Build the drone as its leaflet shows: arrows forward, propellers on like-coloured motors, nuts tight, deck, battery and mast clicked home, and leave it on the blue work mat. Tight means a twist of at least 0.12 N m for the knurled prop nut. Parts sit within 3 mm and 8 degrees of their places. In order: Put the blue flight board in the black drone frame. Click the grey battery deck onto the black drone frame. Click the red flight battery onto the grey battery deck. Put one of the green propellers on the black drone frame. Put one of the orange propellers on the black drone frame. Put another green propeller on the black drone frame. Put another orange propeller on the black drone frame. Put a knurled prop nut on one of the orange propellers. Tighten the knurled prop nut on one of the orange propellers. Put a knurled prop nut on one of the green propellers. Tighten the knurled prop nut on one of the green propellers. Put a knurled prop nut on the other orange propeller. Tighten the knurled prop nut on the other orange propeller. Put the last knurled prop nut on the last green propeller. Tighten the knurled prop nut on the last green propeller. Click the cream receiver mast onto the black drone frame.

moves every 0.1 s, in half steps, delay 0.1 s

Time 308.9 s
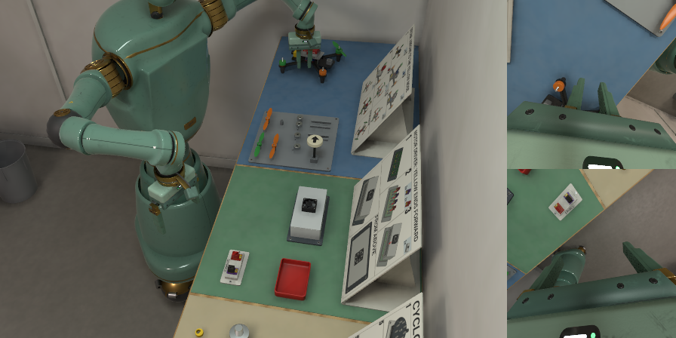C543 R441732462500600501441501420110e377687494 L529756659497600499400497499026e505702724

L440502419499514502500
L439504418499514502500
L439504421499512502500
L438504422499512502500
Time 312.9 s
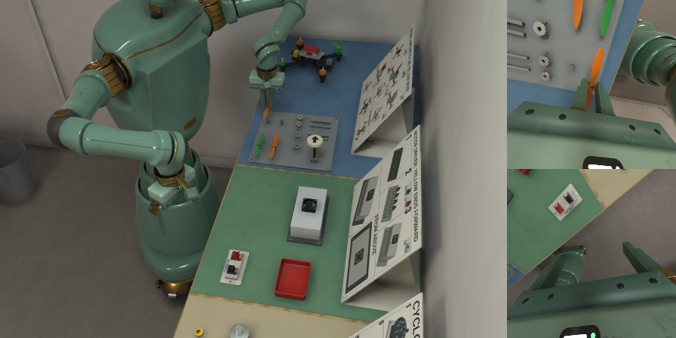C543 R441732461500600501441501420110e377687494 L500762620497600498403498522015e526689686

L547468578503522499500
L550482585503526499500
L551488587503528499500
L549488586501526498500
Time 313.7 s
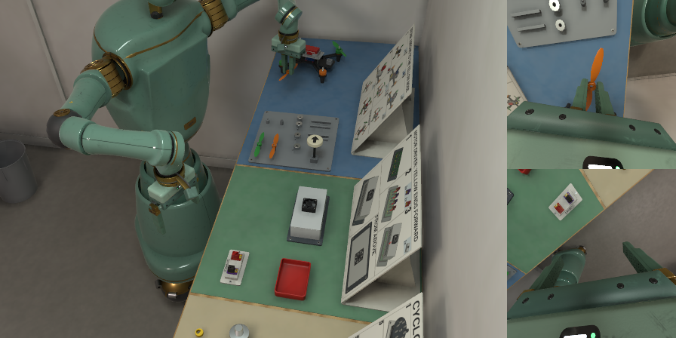C543 R441732462500600501441501420110e377687494 L521752654496600499417497556015e503702725

L532496599503526499500e432546551
L525498599501526498500e430552543
L517500599501526498500
L514500601503526499500
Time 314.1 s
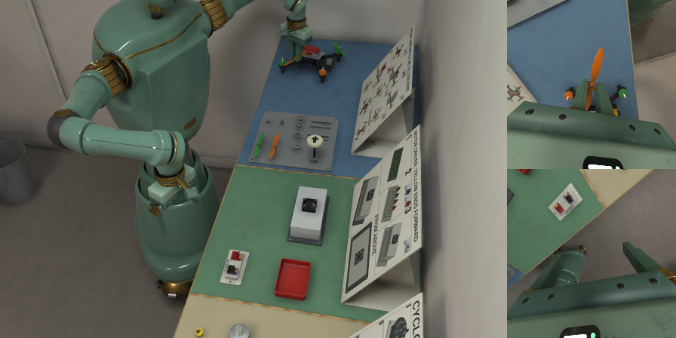C543 R441732462500600501441501419110e377687494 L528751672497600500429498570015e492711733

L514502604503528499500
L514502604502528501500e441512522
L512502603502526501500e445504519
L512500600503526499500e449500517
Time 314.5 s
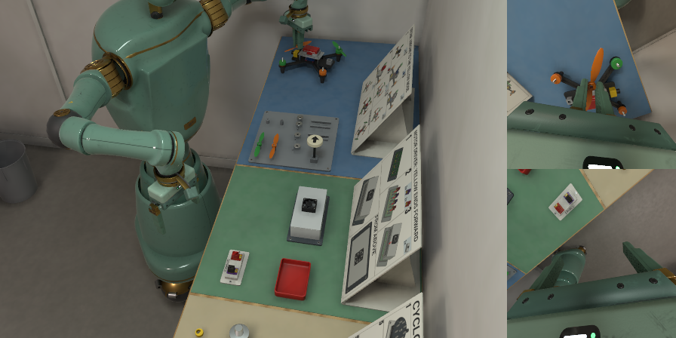C543 R441732462500600501441501420110e377687494 L531752696497600500446498584015e475717740

L511498602503526499500e456500512
L510498604503526499500e463498510
L511500602503526499500e471494508
L514506601503516499500e479506503
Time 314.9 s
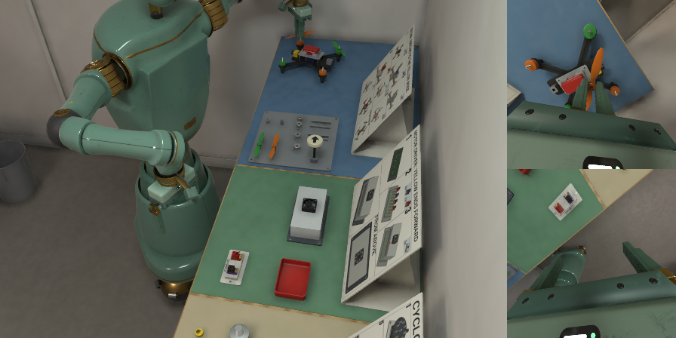C543 R440732462500600501441501420110e377687494 L533751714497600501462498592015e468717742

L512518596
L508538569
L504556543
L501554520e495542490
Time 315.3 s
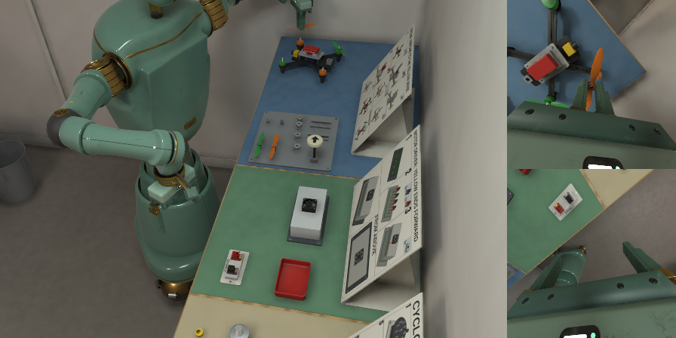C543 R440731462500600501441501420110e377687494 L536757733497600501468498595015e465723741

L500542507e494534491
L499522502e496518495
Le497508498
hold
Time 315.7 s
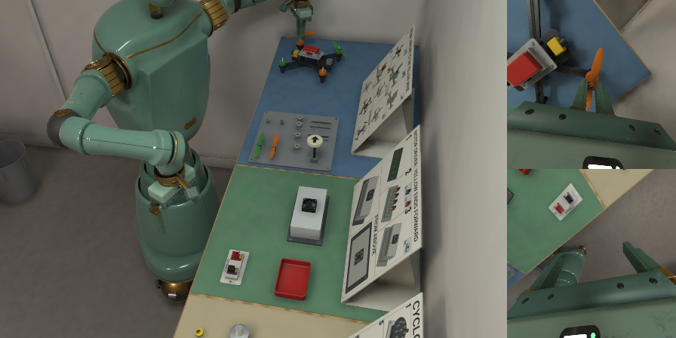C543 R441732462500600501441501419110e377687494 L536764735497600502468497595015e464727740

hold
L499504502
L498506503
L499508502
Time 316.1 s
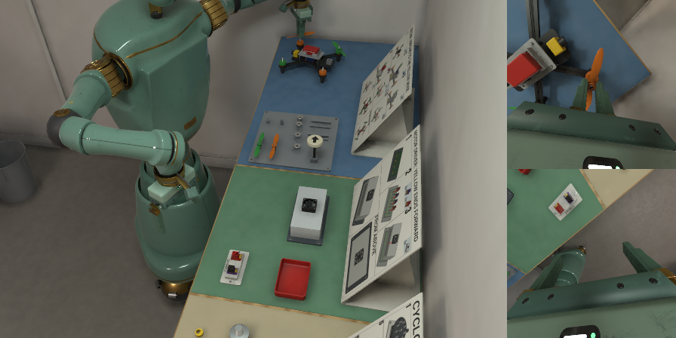C543 R441732462500600501441501420110e377687494 L536765735497600502468497595015e464728740

L500508500
L500508500
L499508502
L499506502
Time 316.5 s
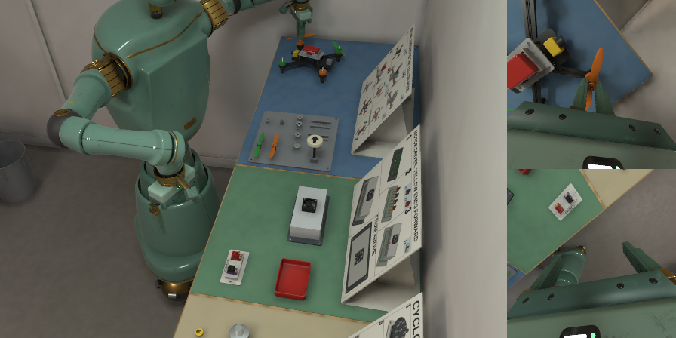C543 R441732462500600501441501420110e377687494 L536767735497600502468497595015e464729740

L499506502
hold
hold
hold
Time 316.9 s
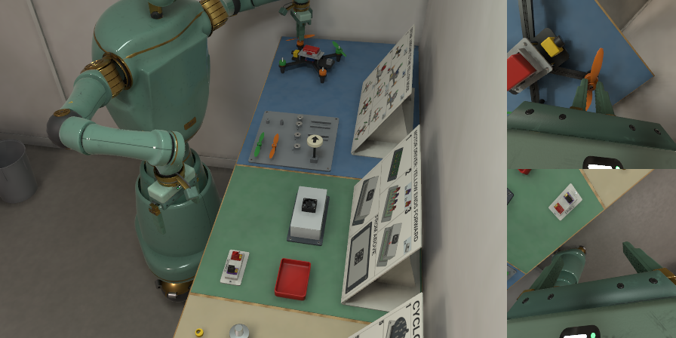C543 R441732462500600501441501420110e377687494 L536768735497600502468497595015e463730739

L498504499
L498506499
L500508500
L500508500
L500508500
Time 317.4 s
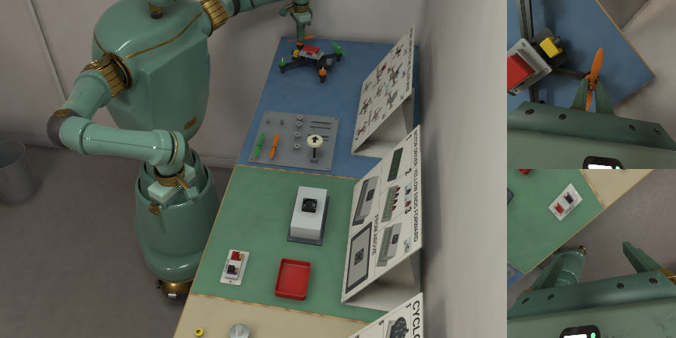C543 R441732462500600501441501420110e377687494 L536770735497600502468497595015e463731739

L499508502
hold
L499502502
hold
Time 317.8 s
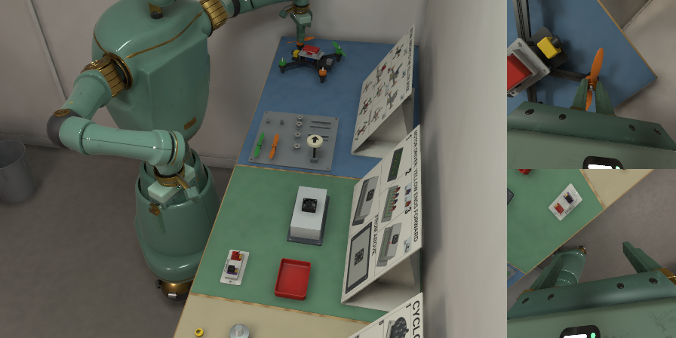C543 R440732462500600501441501420110e377687494 L536771735498600502468497595015e463731739

hold
L500502500500500500514
L500500500500500500511
hold
L500498500
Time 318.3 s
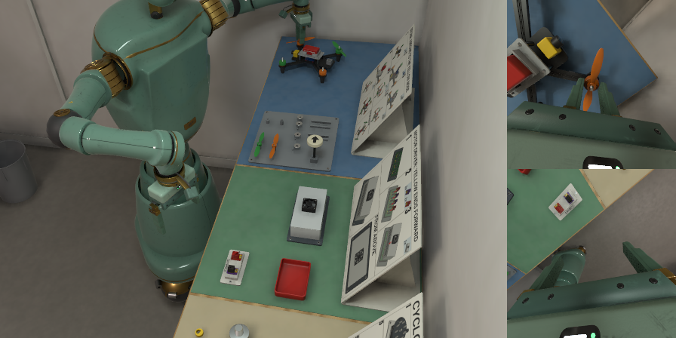C543 R441732462500600501441501420110e377687494 L536771735497600502468497595028e463731739

L500490500
L500480500
L497470501e504486505
L497464501
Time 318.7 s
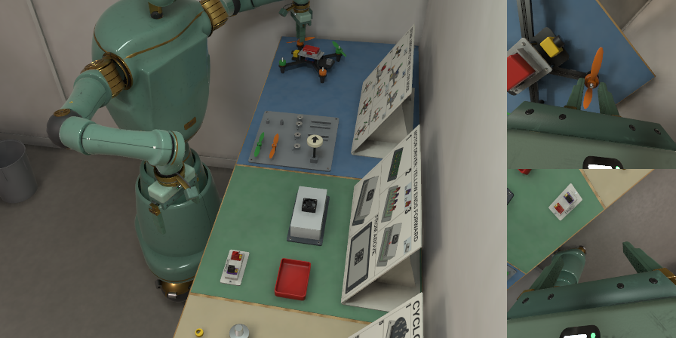C543 R441732462500600501441501420110e377687494 L536768735497600502468497595026e463730739

L500466500
L500472500
L500482500
hold
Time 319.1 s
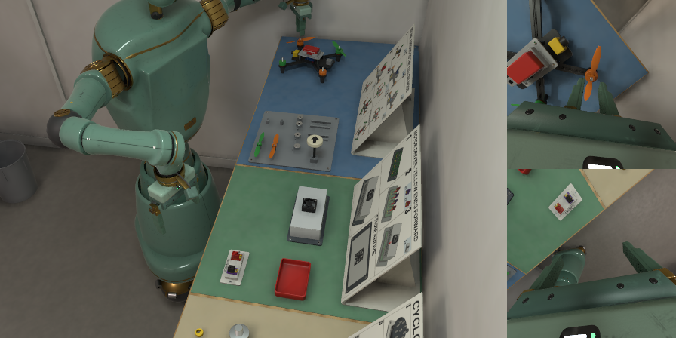C543 R440732462500600501441501420110e377687494 L536761735498600502468497595026e464725741

hold
hold
L498484499
L499468494
L495466471500498500500
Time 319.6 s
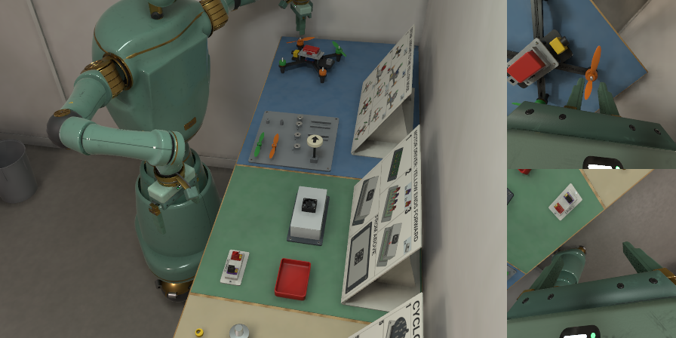C543 R441732462500600501441501420110e377687494 L536759735498600502468497595026e464722742

L492472442500494500500e504476505
L490484420500488500500e511480502
L488492407500482500500e516480501
L487498401499478502500
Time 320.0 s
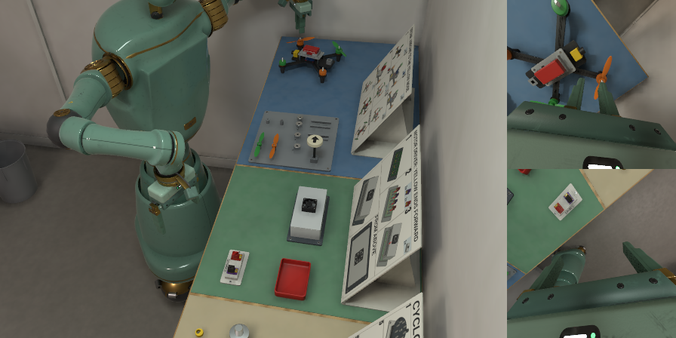C543 R440732462500600501441501420110e377687494 L534754721498600503462497592026e466717742

L485500400499478502500
L486500399497478501500
L488500400498478499500e546480491
L488500400498478499500e556484483
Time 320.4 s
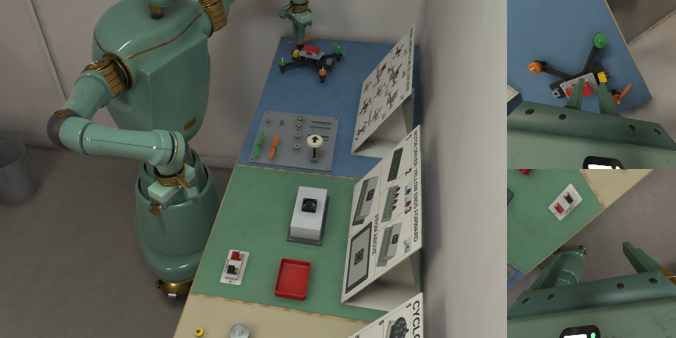C543 R440732462500600501441501420110e377687494 L531754700497600502447497585026e474711741

L486500399497478501500e561480479
L485500400499478502500e567476474
L485500400499478502500e574478466
L486498399498478499500
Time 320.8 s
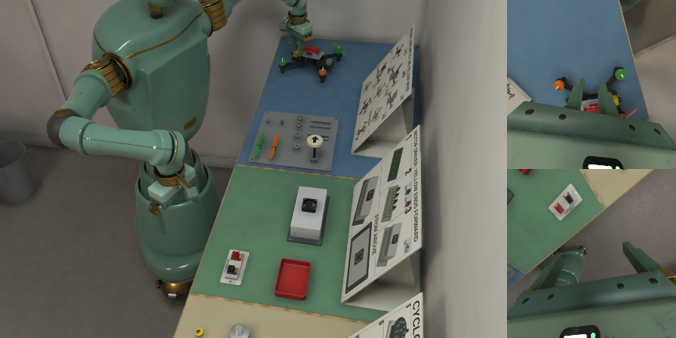C543 R441731462500600501441501420110e377687494 L528754679497600502434496575026e488706736

L486498399498480499500
L482500398497480501500
L476502399497478501500
L470500402498478499500
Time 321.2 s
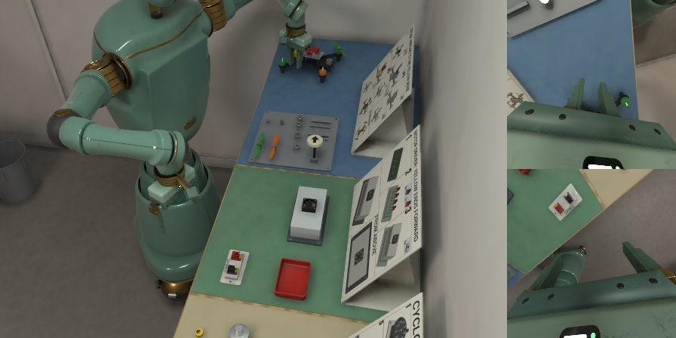C543 R441732462500600501441501420110e377687494 L525754657497600501423497564026e505702723

L463502405500478500500
L461502406498478499500
L459502408498478499500e557476411
L457502408497478501500e550476399
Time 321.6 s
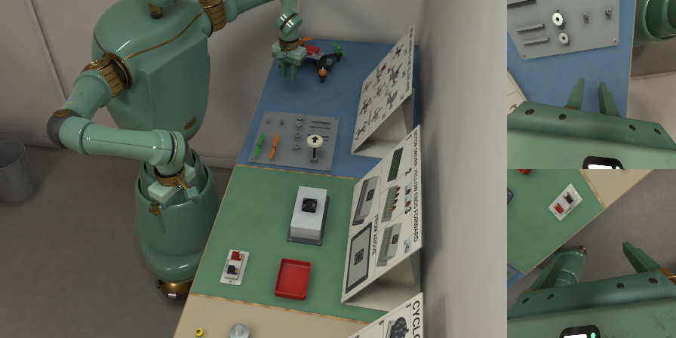C543 R441732462500600501441501420110e377687494 L516755637497600501414497551026e520698705

L457502408497478501500
L457502408497478501500
L458502406500478500500
L459502405500478500500
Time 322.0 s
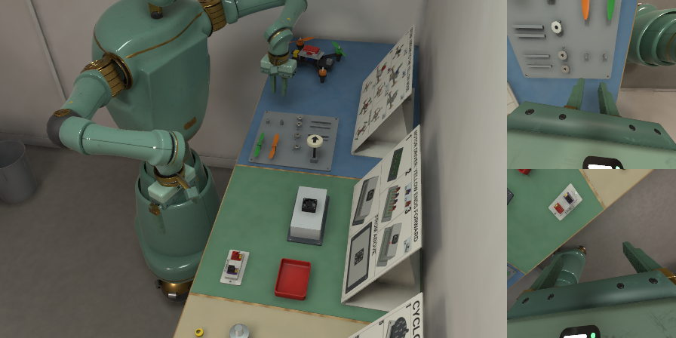C543 R441732462500600501441501420110e377687494 L507756618497600500407497536026e528694681

L459502405497480501500
L458502406497482501500
L458506409498484499500
L461516413
